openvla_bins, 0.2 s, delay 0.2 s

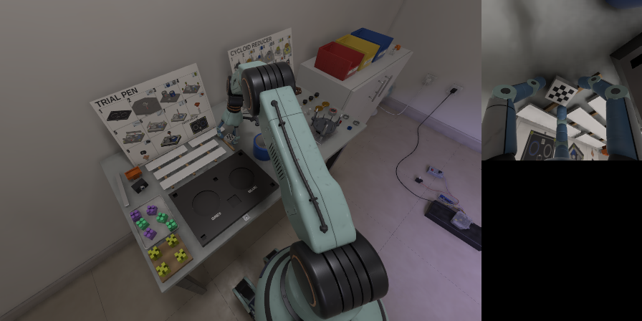R -51 -113 942, -14 68 72, -50 58 -65, 59, tips 0 -37 147, 32 19 147, -32 18 147. Base. Camera 710, 0 -60 -80

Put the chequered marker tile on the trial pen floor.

128 128 128 128 128 128 61 128 136 128 121 124 128 135 123 128 128 128 128
